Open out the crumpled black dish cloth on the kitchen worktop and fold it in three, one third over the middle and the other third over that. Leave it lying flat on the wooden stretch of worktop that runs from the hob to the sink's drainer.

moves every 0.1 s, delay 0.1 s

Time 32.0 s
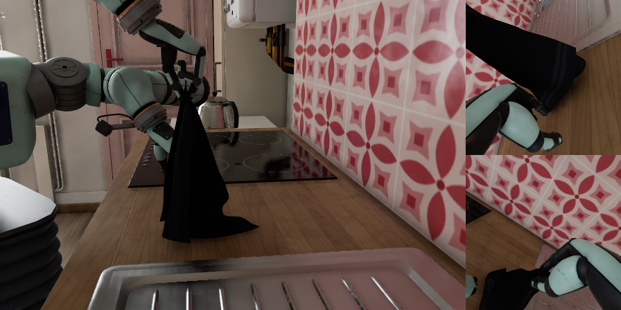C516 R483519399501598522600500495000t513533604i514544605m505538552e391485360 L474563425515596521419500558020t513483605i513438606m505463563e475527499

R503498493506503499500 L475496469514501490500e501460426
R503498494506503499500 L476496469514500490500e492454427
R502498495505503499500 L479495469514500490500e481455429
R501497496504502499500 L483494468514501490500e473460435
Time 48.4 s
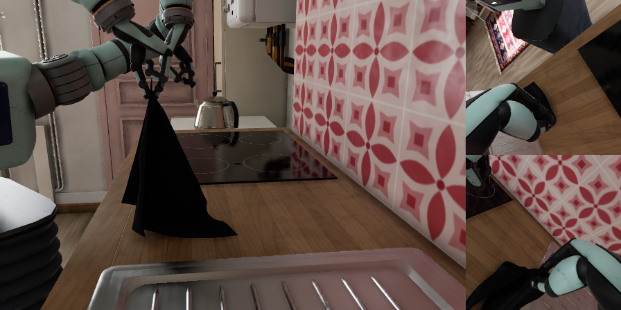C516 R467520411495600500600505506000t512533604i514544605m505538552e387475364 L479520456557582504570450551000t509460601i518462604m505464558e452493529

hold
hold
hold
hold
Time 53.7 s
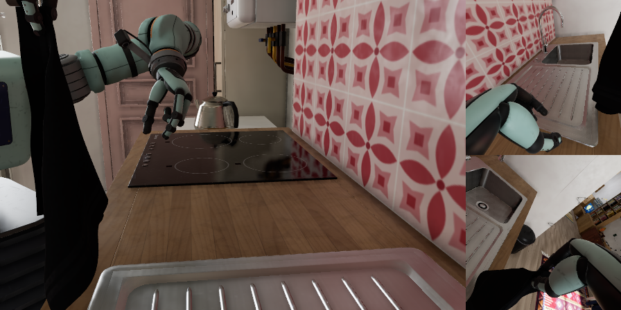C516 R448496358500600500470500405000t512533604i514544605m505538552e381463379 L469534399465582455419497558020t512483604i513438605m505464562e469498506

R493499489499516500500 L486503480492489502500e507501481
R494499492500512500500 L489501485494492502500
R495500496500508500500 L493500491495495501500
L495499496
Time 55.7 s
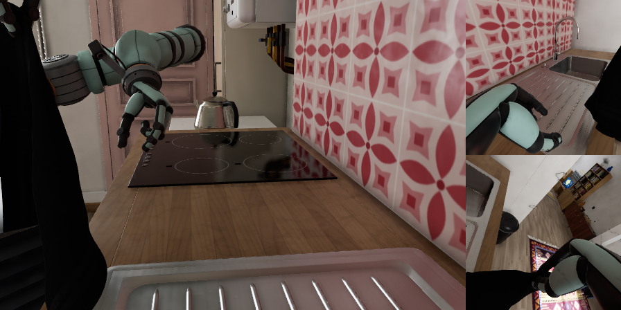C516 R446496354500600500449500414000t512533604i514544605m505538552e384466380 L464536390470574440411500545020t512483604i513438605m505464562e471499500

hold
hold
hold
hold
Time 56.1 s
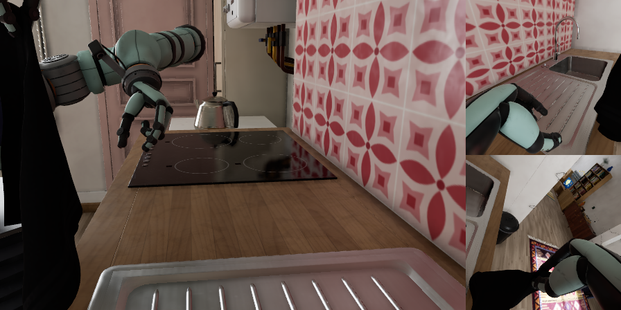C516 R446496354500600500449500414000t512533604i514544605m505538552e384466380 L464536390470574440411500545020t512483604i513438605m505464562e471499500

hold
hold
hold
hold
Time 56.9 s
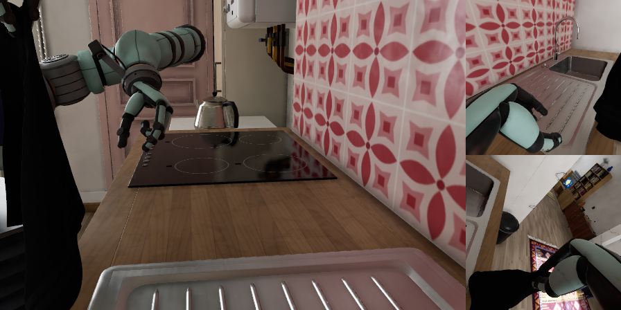C516 R446496354500600500449500414000t512533604i514544605m505538552e384466380 L464536390470574440411500545020t512483604i513438605m505464562e471499500

hold
hold
hold
hold
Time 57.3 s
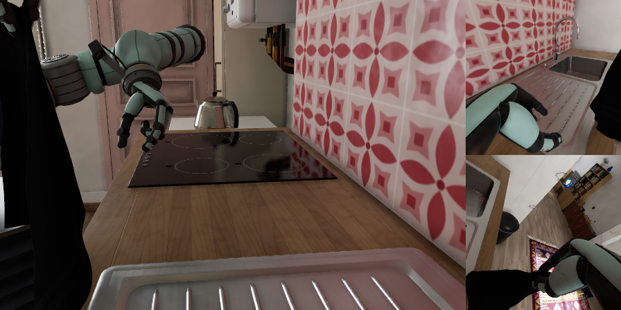C516 R446496354500600500449500414000t512533604i514544605m505538552e384466380 L464536390470574440411500545020t512483604i513438605m505464562e471499500

hold
hold
hold
hold
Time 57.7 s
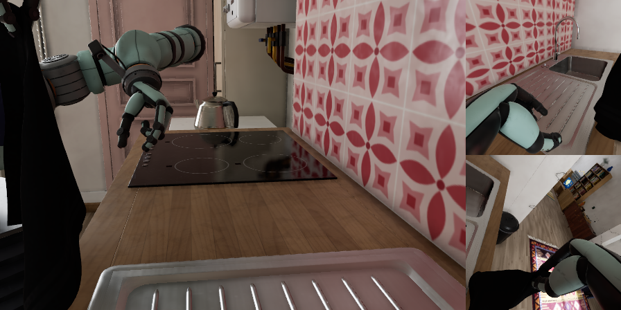C516 R446496354500600500449500414000t512533604i514544605m505538552e384466380 L464536390470574440411500545020t512483604i513438605m505464562e471499500

hold
hold
hold
hold
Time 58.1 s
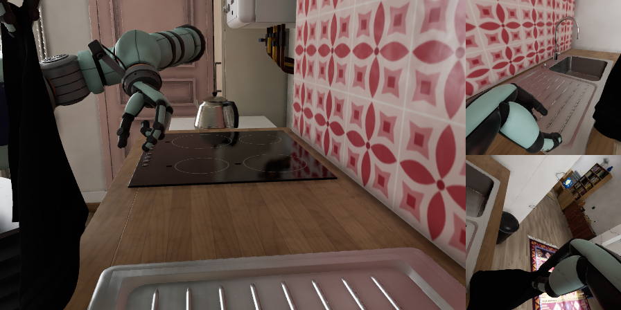C516 R446496354500600500449500414000t512533604i514544605m505538552e384466380 L464536390470574440411500545020t512483604i513438605m505464562e471499500

hold
hold
hold
hold
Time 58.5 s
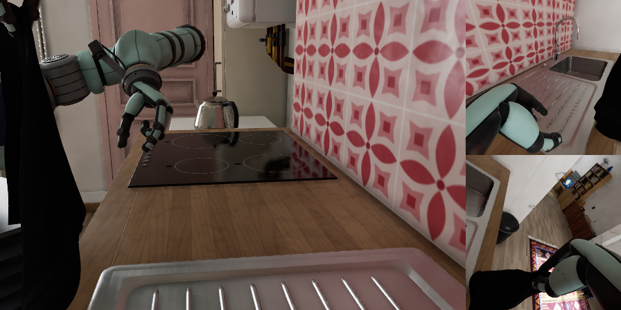C516 R446496354500600500449500414000t512533604i514544605m505538552e384466380 L464536390470574440411500545020t512483604i513438605m505464562e471499500

hold
hold
hold
hold
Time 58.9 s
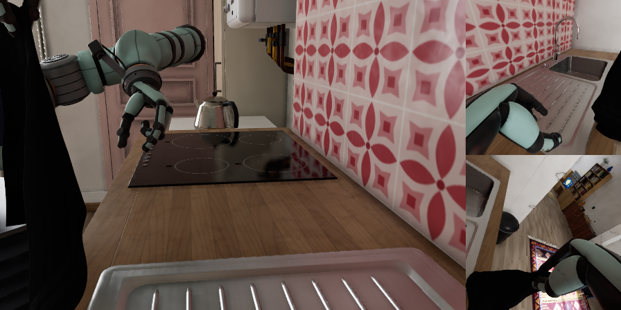C516 R446496354500600500449500414000t512533604i514544605m505538552e384466380 L464536390470574440411500545020t512483604i513438605m505464562e471499500

hold
L496497500503503499500
L493497500506506498500
L490497500509509497500
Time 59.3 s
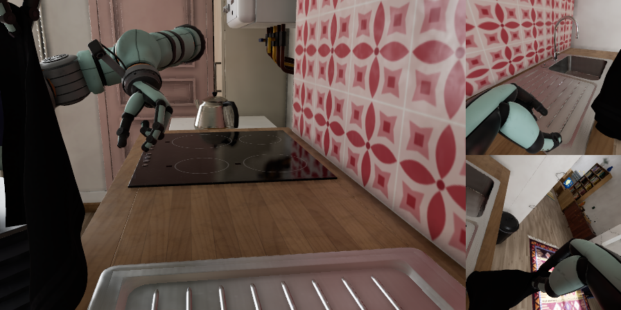C516 R446496354500600500449500414000t512533604i514544605m505538552e384466380 L464536391469576443412500548020t512483604i513438605m505464562e471498499

L489496500511512496500
L488496500512513494500
L487496499512513493500
L487496498511513493500
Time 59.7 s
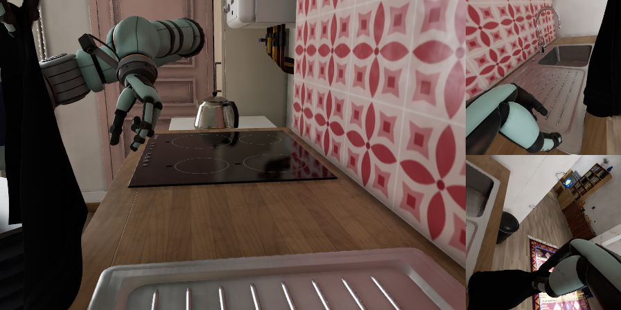C516 R446496354500600500449500414000t512533604i514544605m505538552e384466380 L459535391467587463422497562020t512483604i513438605m505464562e471494494

L487497498511513493500
L487497498511513493500
L487497497510513492500
L487498496510513492500
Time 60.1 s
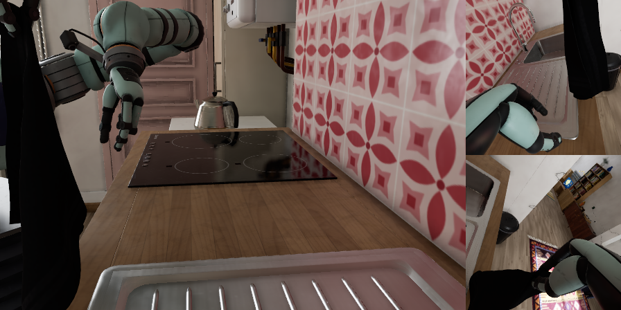C516 R446496354500600500449500414000t512533604i514544605m505538552e384466380 L455535391470594482433493574020t512483604i513438605m505464562e471492489

L488498496510513491500
L488498496509513490500
L487497496508513490500
L487497495508513490500
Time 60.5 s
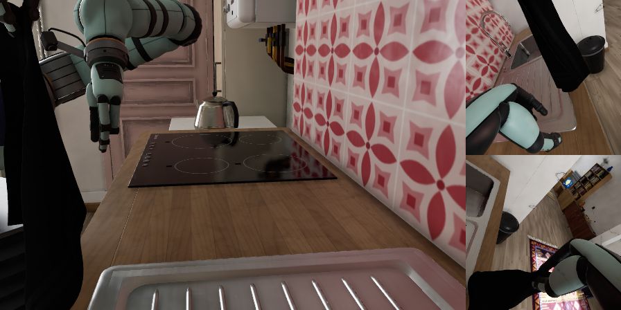C516 R446496354500600500449500414000t512533604i514544605m505538552e384466380 L450535390483599503450489586020t512483604i513438605m505464562e470487478

L487498494508513490500
L487499494507513490500
L488499494506513489500
L488499494506514489500
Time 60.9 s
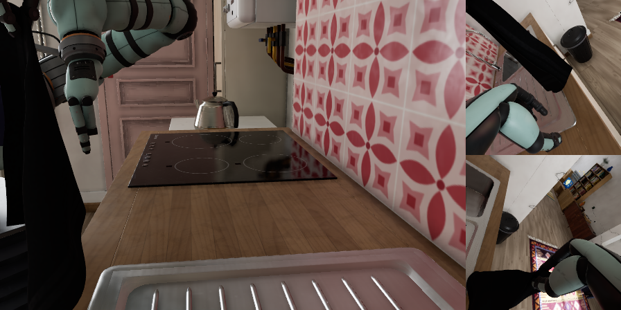C516 R446496354500600500449500414000t512533604i514544605m505538552e384466380 L446534388499599515464486592020t512483604i513438605m505464562e469485471

L488499494506514489500
L488499494505513489500
L488499493504513488500
L489499493504514488500
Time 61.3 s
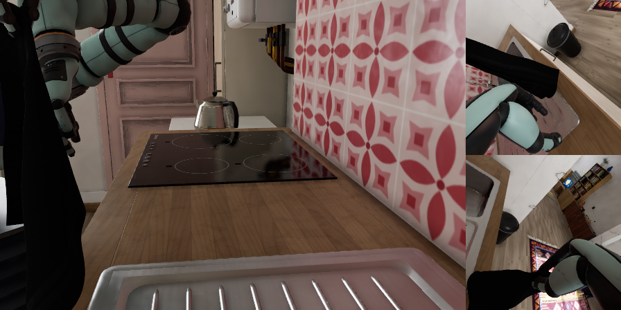C516 R446496354500600500449500414000t512533604i514544605m505538552e384466380 L442535385522595522483482597020t512483604i513438605m505464562e466482461

L490500493503514489500
L490500493502514489500
L490500492502514488500
L491500492502514488500
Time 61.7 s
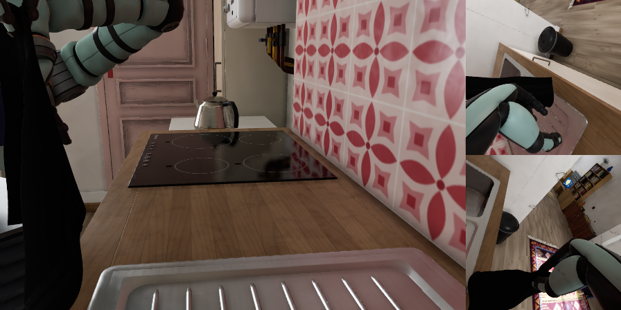C516 R446496353500600500449500414000t512533604i514544605m505538552e384466380 L439535382540589520499479598020t512483604i513438605m505464562e464482456

L491501492501514488500
L492501491501514488500
L493501491501514489500
L495501491500515489500
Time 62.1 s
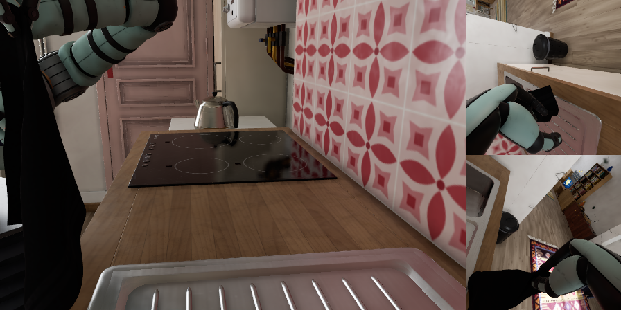C516 R446496353500600500449500414000t512533604i514544605m505538552e384466380 L436535377561578510518474595020t512483604i513438605m505464562e461483449

L496502490499515489500
L497502489498514489500
L499503488498514490500
L503504490499510493500
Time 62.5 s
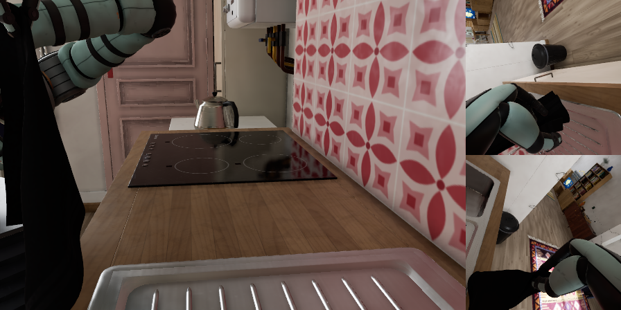C516 R446496353500600500449500414000t512533604i514544605m505538552e384466380 L435536372574567493534471590020t512483604i513438605m505464562e462487446

L509504492499505497500
L513505494500502499500
L514506495500501499500
L514505495
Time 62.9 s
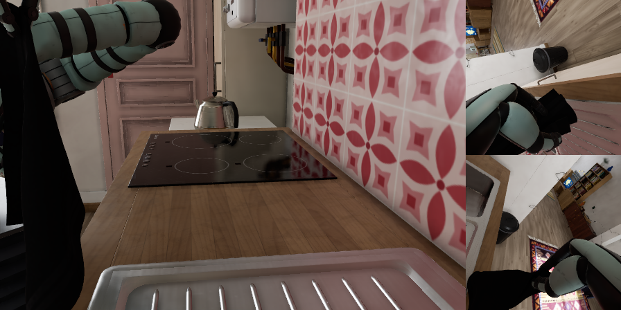C516 R446496353500600500449500414000t512533604i514544605m505538552e384466380 L440539368576563488539470587020t512483604i513438605m505464562e465492447

L512505496
L508503497
L504501499
L501499500
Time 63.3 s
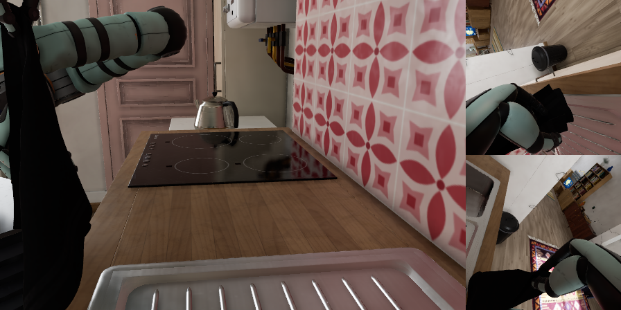C516 R446496353500600500449500414000t512533604i514544605m505538552e384466380 L445541367577563487539470587020t512483604i513438605m505464562e466494448

hold
hold
Lt500498501i500503500
Lt500496501i500506500
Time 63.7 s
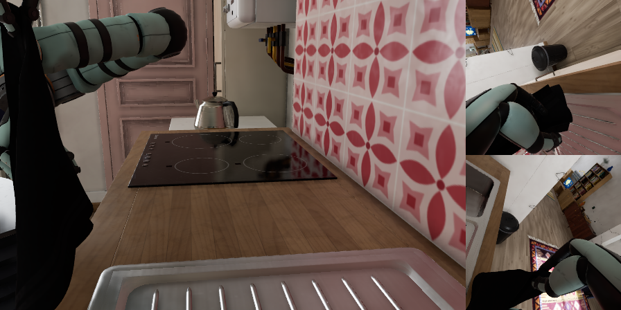C516 R446496353500600500449500414000t512533604i514544605m505538552e384466380 L446541366577563487539470587020t512483604i513438605m505464562e466495448

Lt500496500
Lt500494500i500506500
Lt500494500i500506500
Li500506500
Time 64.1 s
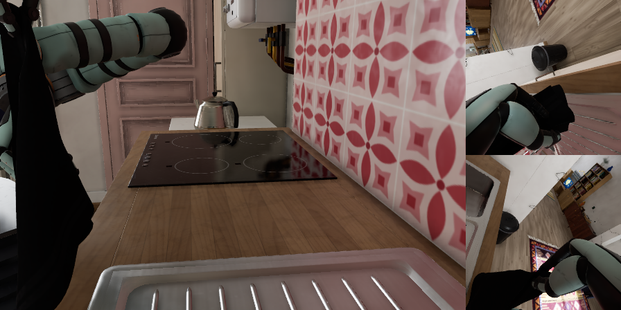C516 R446496353500600500449500414000t512533604i514544605m505538552e384466380 L446541366577563487539470587011t513478605i513445606m505464562e466495448

Lt500495500i500506500
Lt500495500i501506500
Lt500494500i501506500
Lt500494500i501507500
